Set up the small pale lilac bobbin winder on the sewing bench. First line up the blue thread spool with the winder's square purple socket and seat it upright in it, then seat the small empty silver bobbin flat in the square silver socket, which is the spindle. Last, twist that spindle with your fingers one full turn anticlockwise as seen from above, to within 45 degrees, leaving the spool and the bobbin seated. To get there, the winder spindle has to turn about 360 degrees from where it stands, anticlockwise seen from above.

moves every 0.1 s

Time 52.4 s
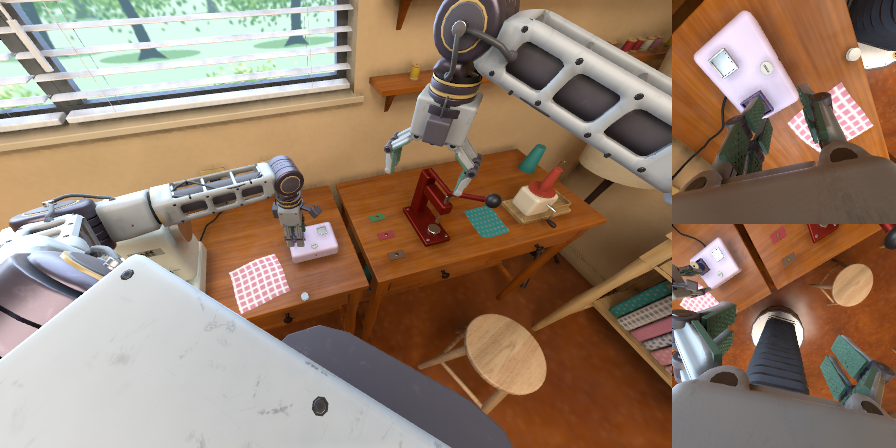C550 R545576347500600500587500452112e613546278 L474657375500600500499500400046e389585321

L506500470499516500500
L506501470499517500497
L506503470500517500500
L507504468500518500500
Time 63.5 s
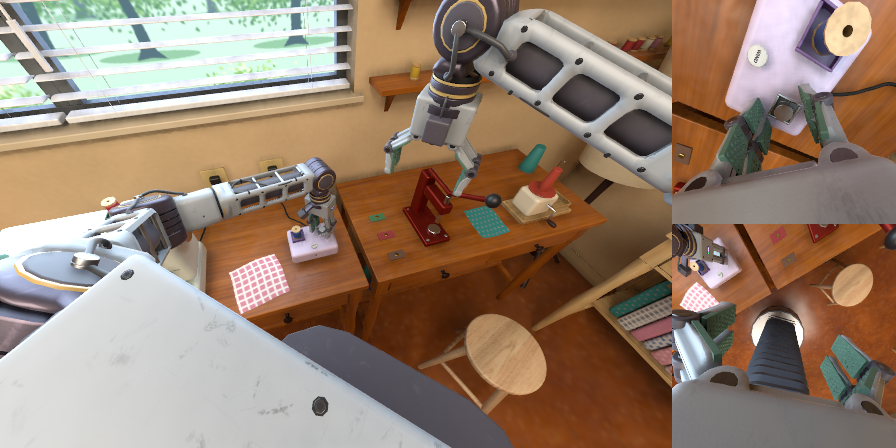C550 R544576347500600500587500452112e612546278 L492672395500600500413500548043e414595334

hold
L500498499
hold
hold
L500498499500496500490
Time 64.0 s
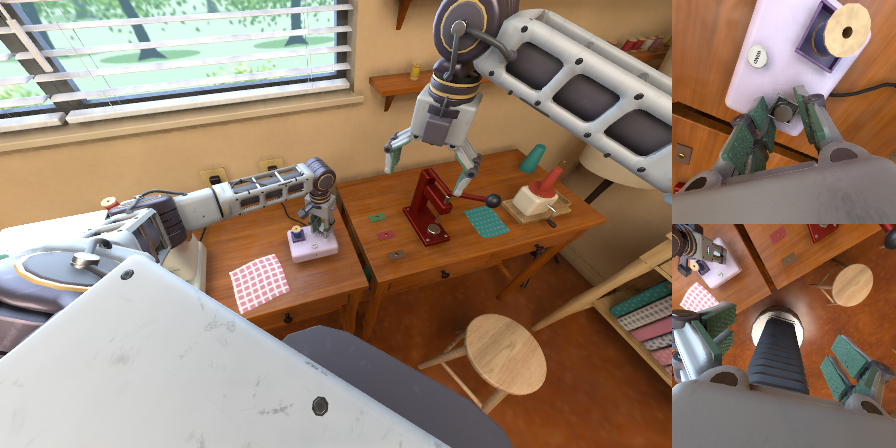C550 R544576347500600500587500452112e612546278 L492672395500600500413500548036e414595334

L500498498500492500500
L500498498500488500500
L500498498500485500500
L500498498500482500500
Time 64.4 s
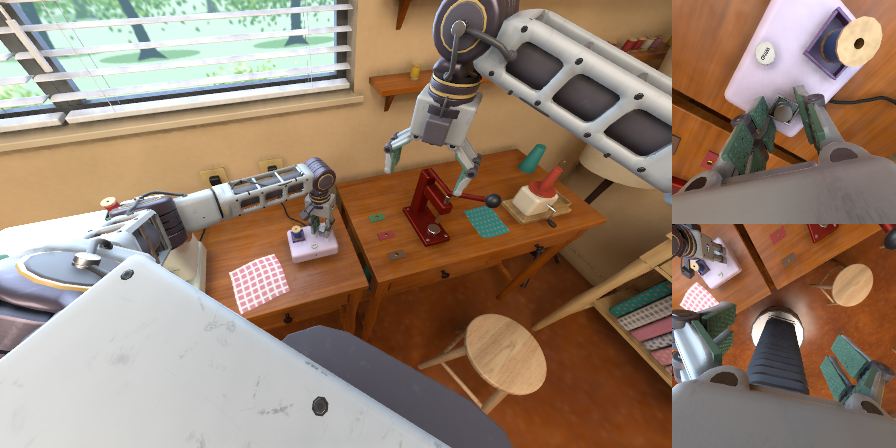C550 R544576347500600500587500451112e612546278 L492672395500600500406500533036e414596334

L500498498500481500500
L500498498500487500500
hold
hold
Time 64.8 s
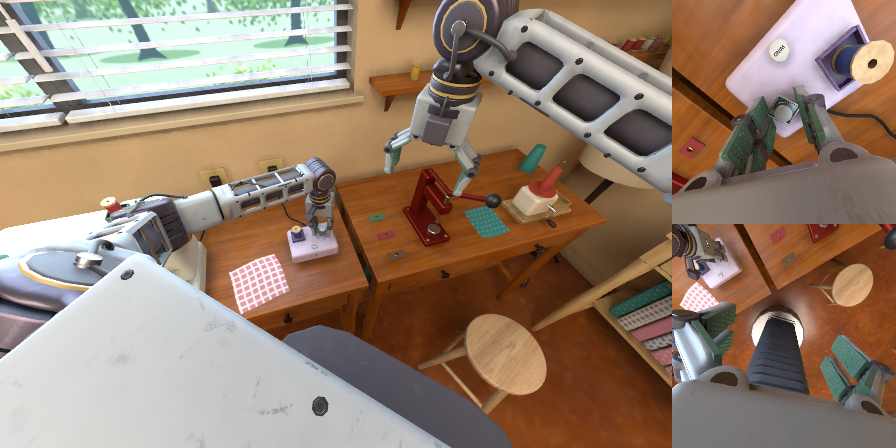C550 R544576347500600500587500452112e612546278 L492672395500600500401500515036e414597333

L500498498500497500500
L500498498500492500500
L500498498500487500500
L500498498500483500500
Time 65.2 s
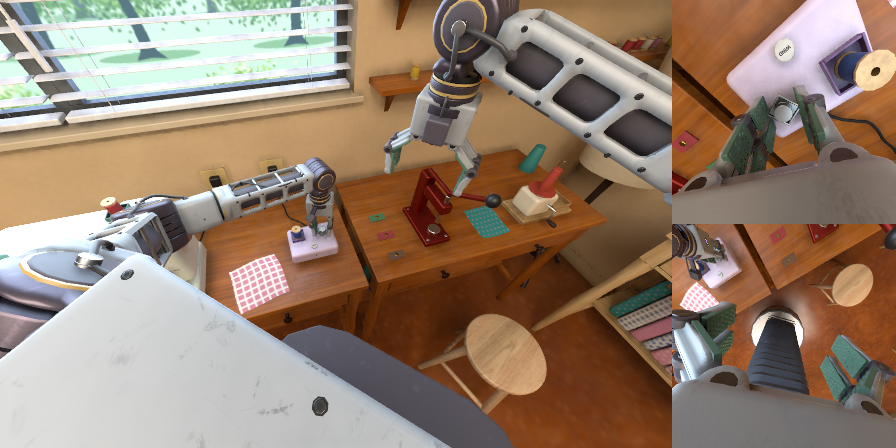C550 R544576347500600500587500452112e612546278 L492672395500600500400500504036e414598333

L500498498500479500500
L500498498500475500500
L501498499500472500500
L501498499500471500500
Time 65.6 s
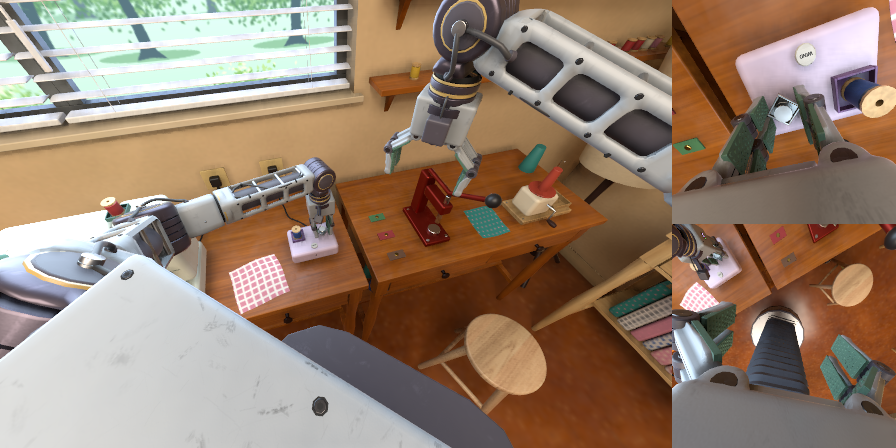C550 R544576347500600500587500452112e612546278 L492672395500600500405500469036e414599332

L501498499500470500500
L501498499500469500500
L501498499500470500500
L500498499500470500500
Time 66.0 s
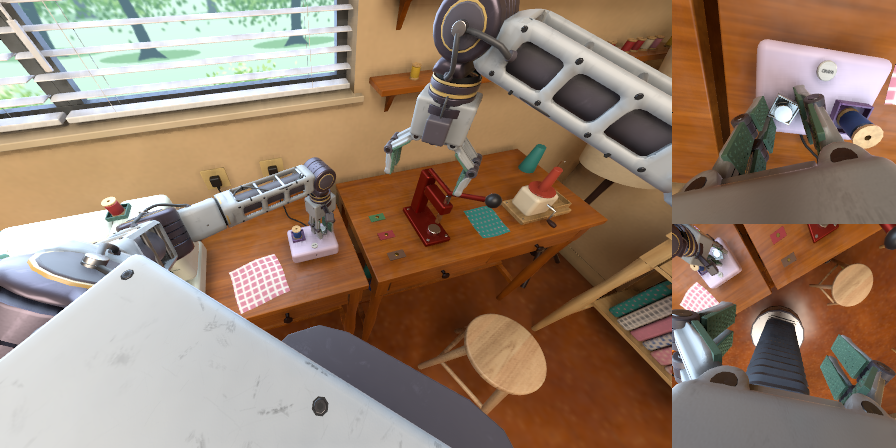C550 R545576347500600500587500452112e612546278 L492672395500600500424500435036e415602331

L501498499500469500500
L501498499500469500500
L501498499500470500500
L501498498500469500500
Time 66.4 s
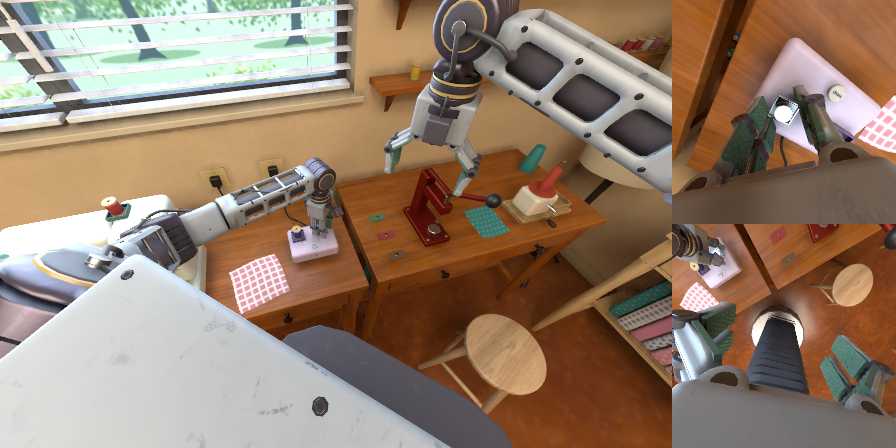C550 R545576347500600500587500451112e613546278 L492672395500600500465500406036e416604329

L501498498500469500500
L501498498500470500500
L501498498500470500500
L501498498500469500500
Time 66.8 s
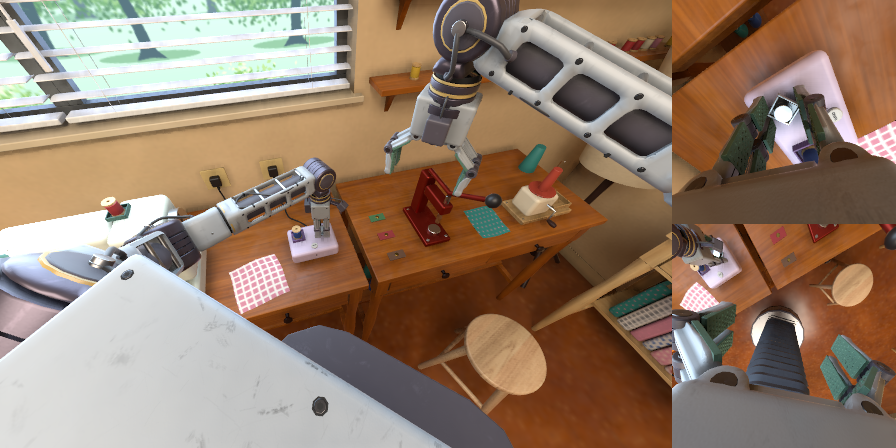C550 R545576347500600500587500452112e612546278 L492672395500600500510500401036e418607327

L501498498500470500500
L501498498500469500500
L500498498500470500500
L500498498500470500500
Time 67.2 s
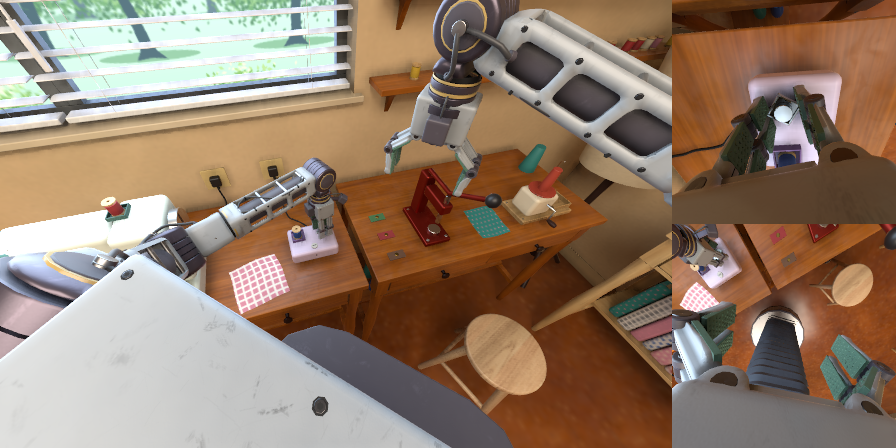C550 R545576347500600500587500452112e612546278 L492672395500600500553500415036e420611324

L500498498500469500500
L500498498500469500500
L500498498500470500500e507506498
L500498498500470500500
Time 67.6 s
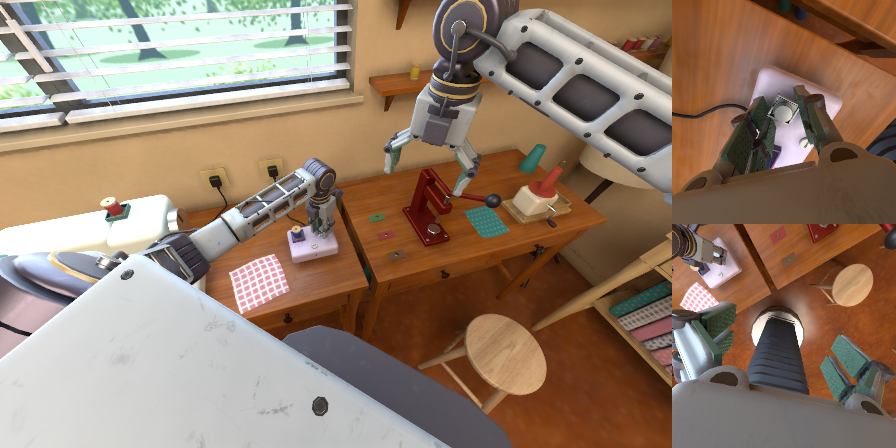C550 R544576347500600500587500452112e612546278 L492672395500600500582500442036e421614322

L500498498500469500500
L500497498500469500500
L500497499500469500500
L501497499500469500500
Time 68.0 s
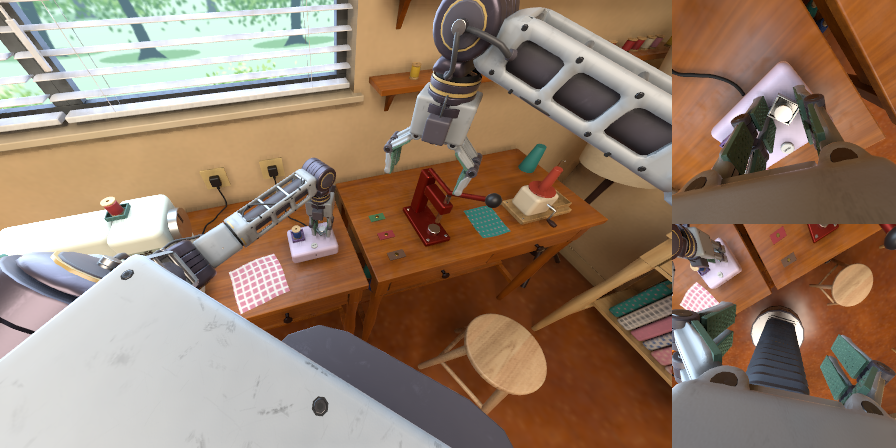C550 R544576347500600500587500452112e612546278 L492672395500600500599500490036e424617320

L501497499500470500500
L500497499500470500500
L500497498500470500500
L500498498500469500500
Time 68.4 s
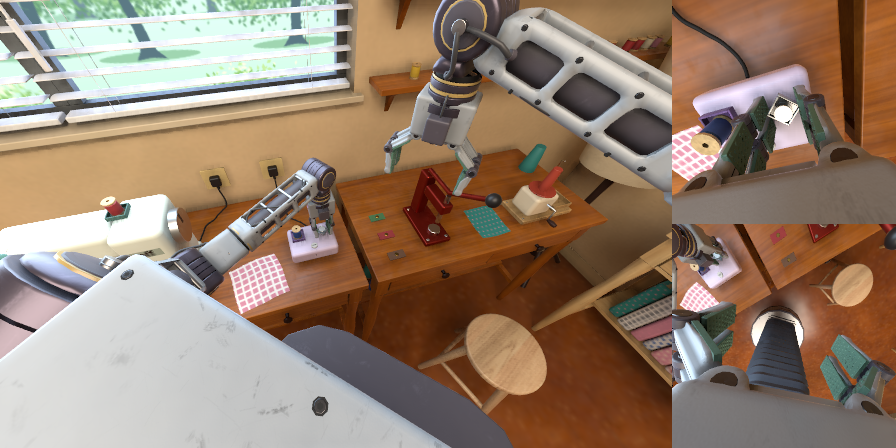C550 R544576347500600500587500452112e612546278 L492672395500600500594500534036e428620317

L500498499500469500500
L500498499500469500500
L500498499500470500500
L501498499500470500500
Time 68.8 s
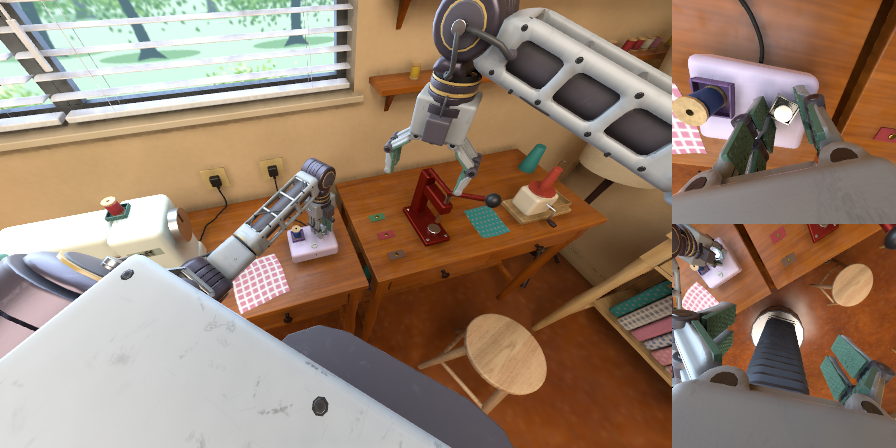C550 R544576347500600500587500452112e612546278 L492672395500600500570500572036e433624314

L501498499500471500500
L501498499500472500500e512504497
L501498499500473500500
L501498498500476500500
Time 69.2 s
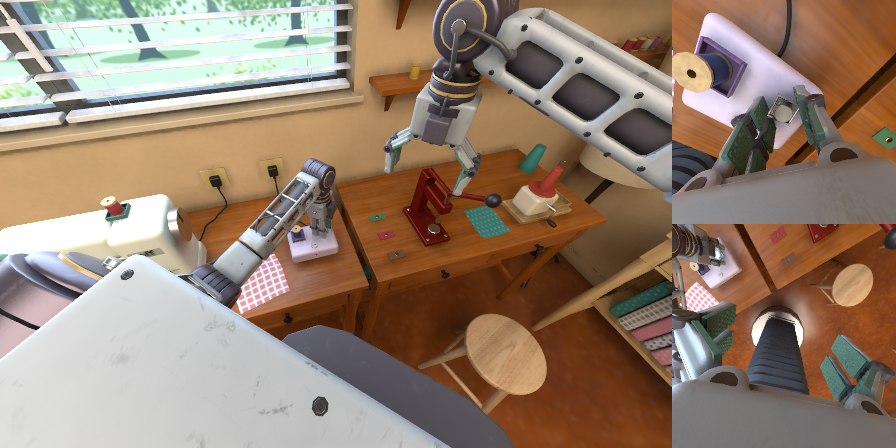C550 R544576347500600500587500452112e612546278 L492672395500600500534500594036e438626311

L501498498500478500500
L501498498500481500500
L500498498500482500500
L500498498500483500500
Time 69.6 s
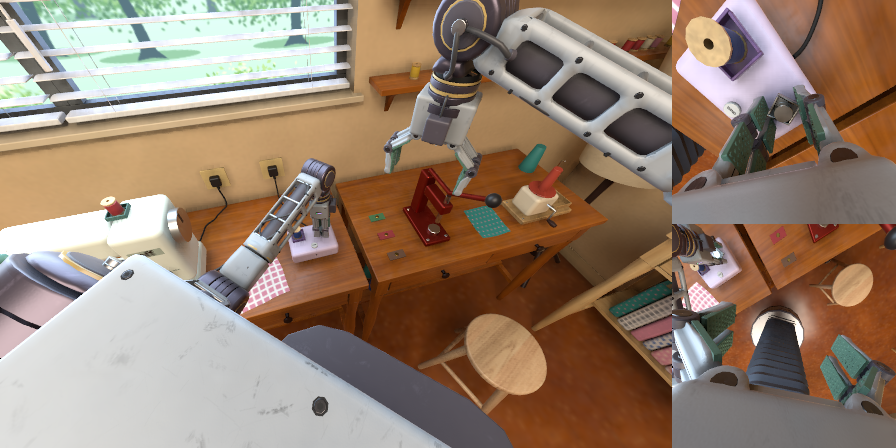C550 R544576347500600500587500452112e612546278 L492671395500600500505500600036e442628308

L500498498500485500500
L500498498500486500500
L500498498500487500500
L500498498500488500500
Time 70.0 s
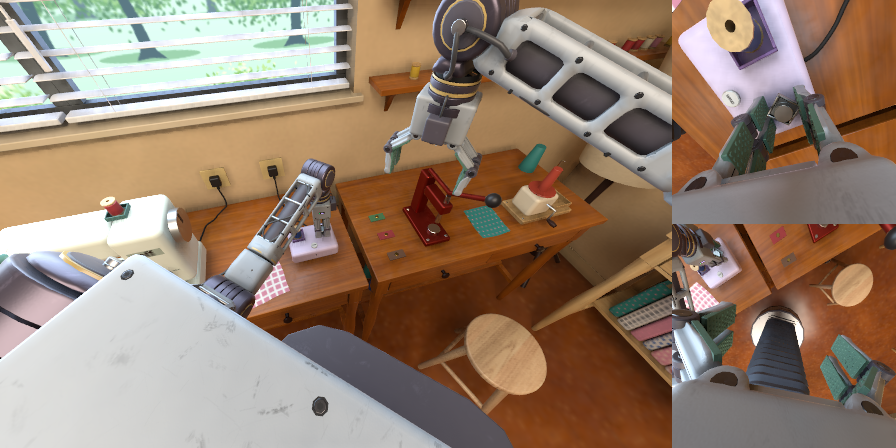C550 R544576347500600500587500452112e612546278 L492672395500600500483500599036e445629307

L500498498500489500500
L500498498500489500500
L500498498500489500500e505499502
L500498498500489500500
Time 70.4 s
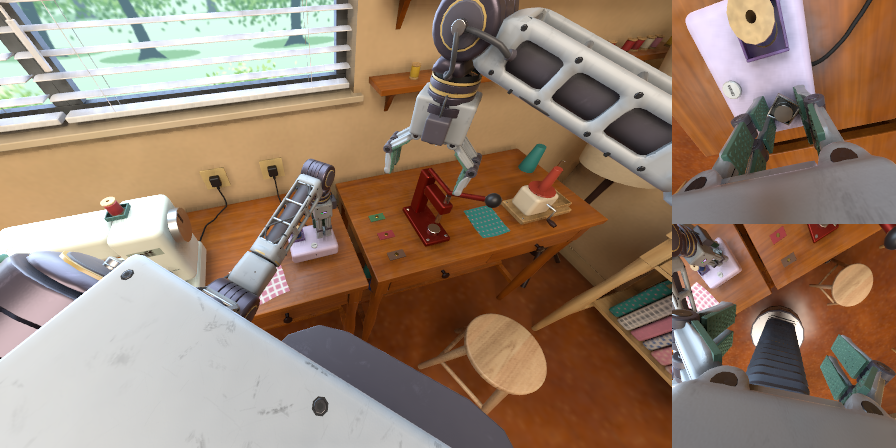C550 R544576347500600500587500452112e612546278 L492672395500600500469500595036e447630306

L500498499500490500500
L500498499500491500500
L500498499500491500500
L500498499500490500500
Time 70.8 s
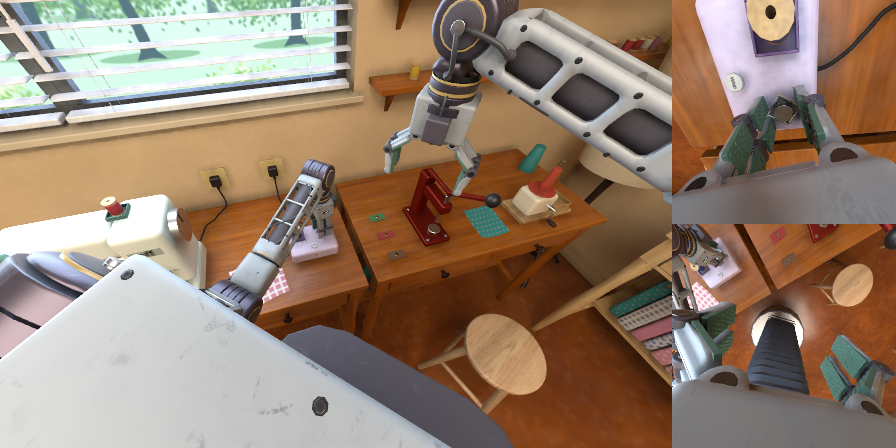C550 R544576347500600500587500452112e612546278 L492672395500600500454500589036e449630305

L500498498500490500500
L500498498500491500500
L500498498500491500500
L501498498500491500500
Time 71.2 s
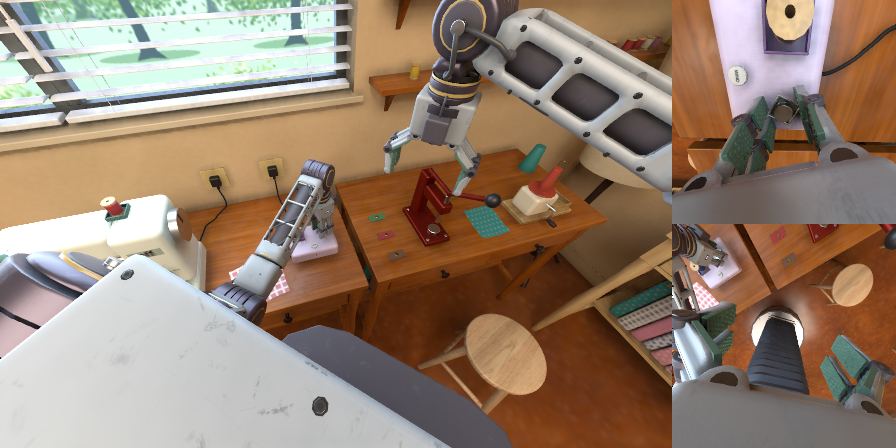C550 R544576347500600500587500452112e612546278 L492672395500600500442500581036e451631304

L501498498500490500500
L501498498500490500500
L501498498500491500500
L501498499500491500500
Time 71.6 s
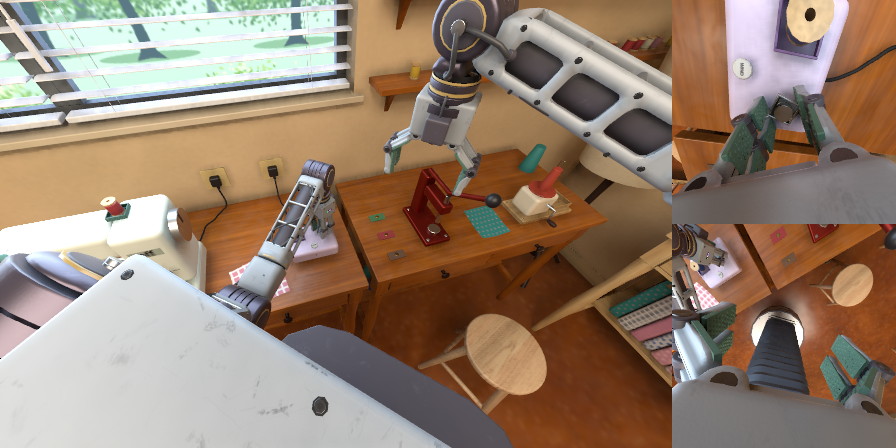C550 R544576347500600500587500451112e612546278 L492672395500600500431500572036e454631303

L501498499500491500500
L500498499500491500500
L500498499500491500500e514499499
L500498499500491500500
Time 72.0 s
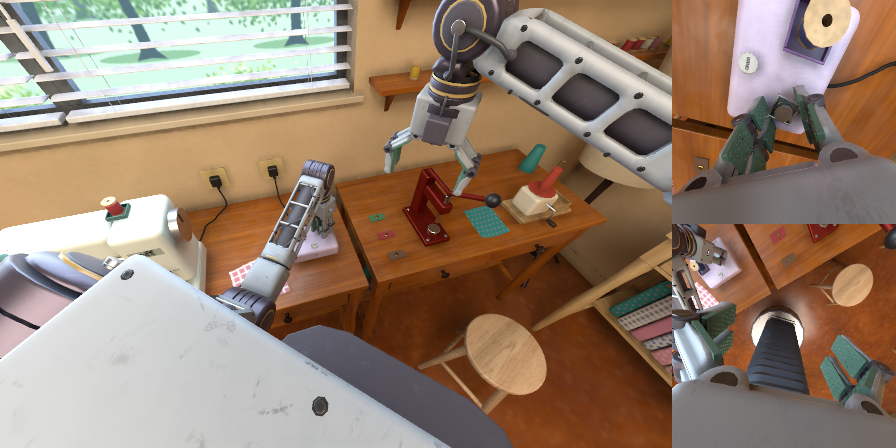C550 R544576347500600500587500451112e612546278 L492672395500600500422500562036e457631302

L501498499500492500500e516499499
L501498499500493500500
L501498499500494500500e515498499
L500498499500494500500e516497499
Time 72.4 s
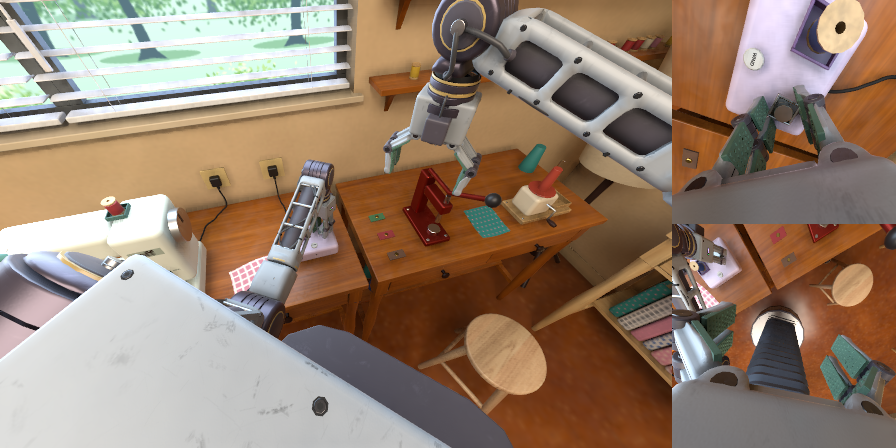C550 R544576347500600500587500452112e612546278 L492672395500600500415500553036e463631300

L500498499500495500500
L500498499500496500500e511498501
Le509498501
hold
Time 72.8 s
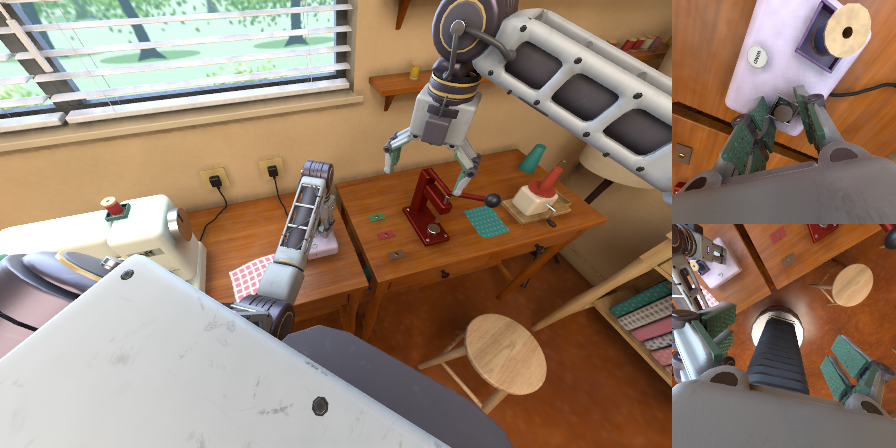C550 R544576347500600500587500452112e612546278 L492672395500600500412500548036e467631299

hold
L500497499500500500522
Le508498502
L501494499
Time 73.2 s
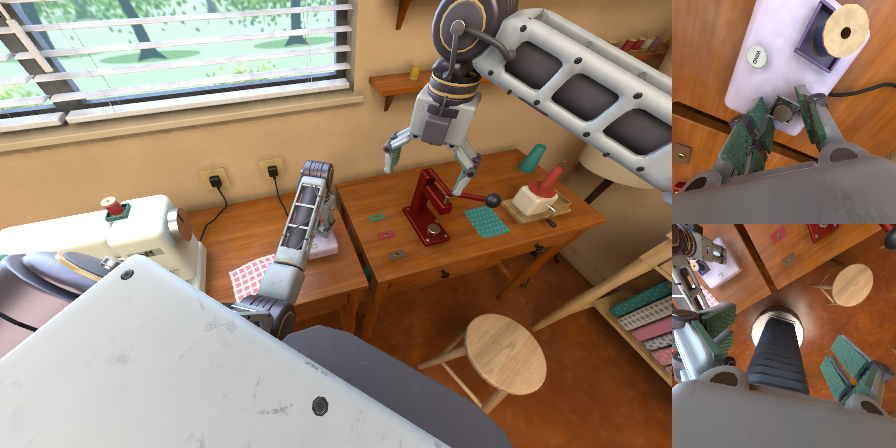C550 R544576347500600500587500452112e612546278 L492671396500600500412500548046e468631298

L502492498e513496501
L500486499e516495502
L501482499e518494503
L501478499e514494505
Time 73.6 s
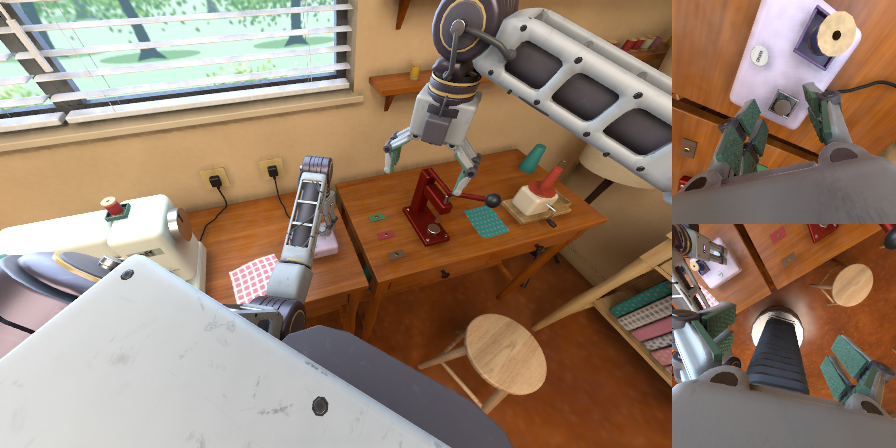C550 R544576347500600500587500452112e612546278 L492667396500600500412500548058e474629298

L501475498e514493505
L500472498e516492505
L499473498e513492507
L500473499e507494509
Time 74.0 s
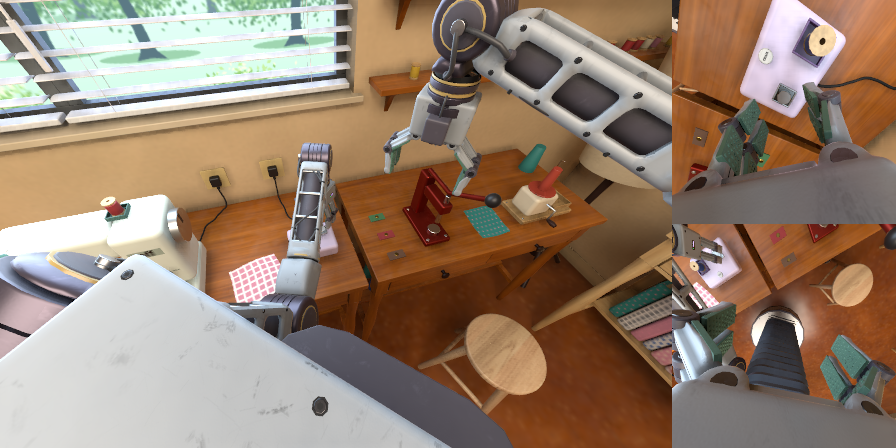C550 R544576347500600500587500452112e612546278 L492656395500600500412500548058e480627299

L500474499
L500478499
L500480499e514491506
L500485498e520489503
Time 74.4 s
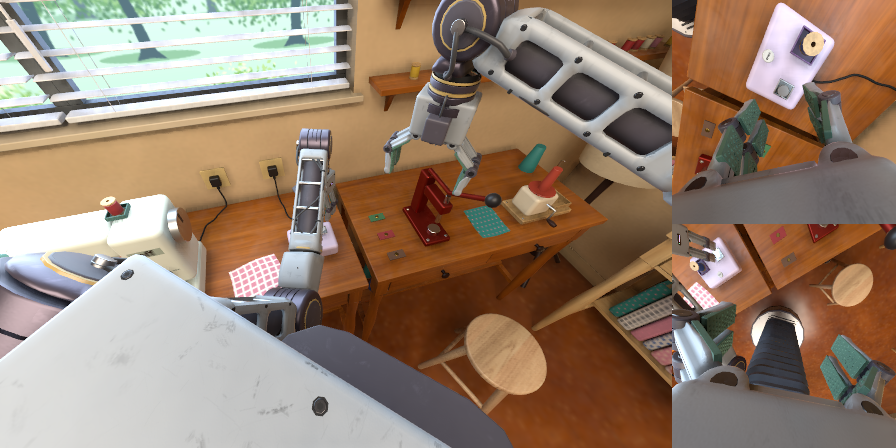C550 R544576347500600500587500452112e612546278 L492648395500600500412500548058e483625301

L501490498e517491502
L501494499e509494503
hold
hold
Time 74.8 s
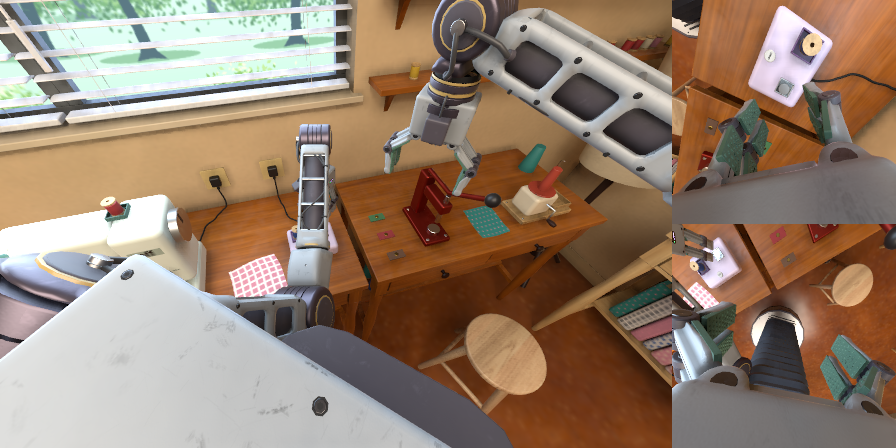C550 R544576347500600500587500452112e612546278 L492645395500600500412500548058e487623301

hold
hold
hold
hold
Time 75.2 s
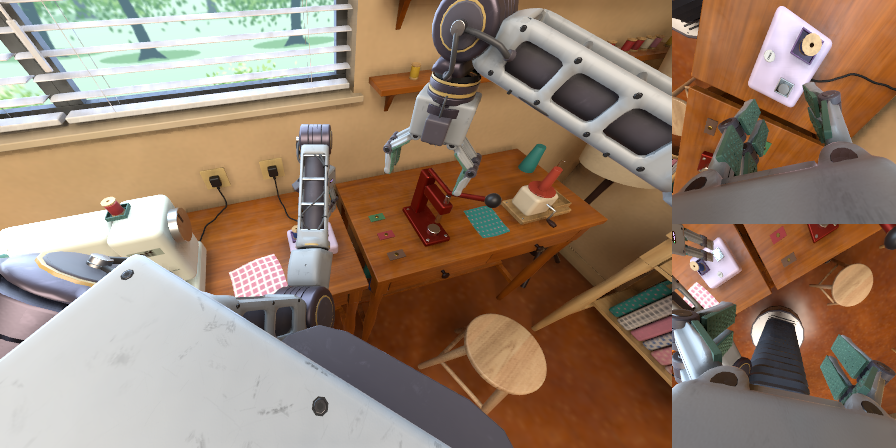C550 R544576347500600500587500452112e612546278 L492645395500600500412500548058e487623301

hold
hold
hold
hold
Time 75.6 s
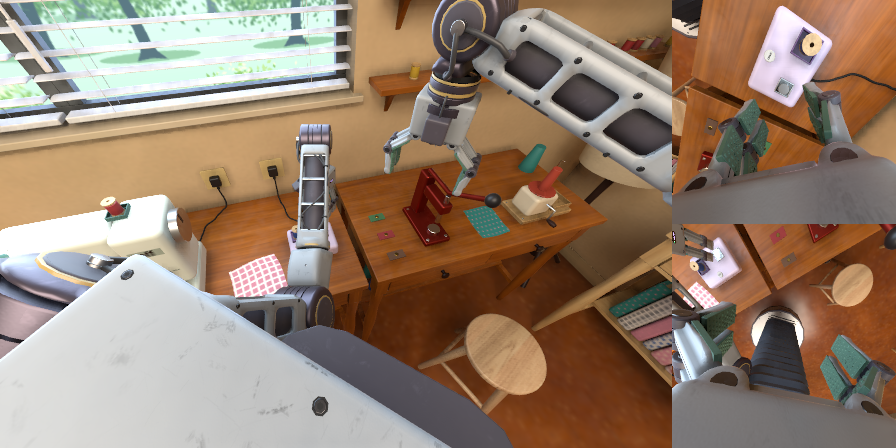C550 R544576347500600500587500452112e612546278 L492645395500600500412500548058e487623301

done
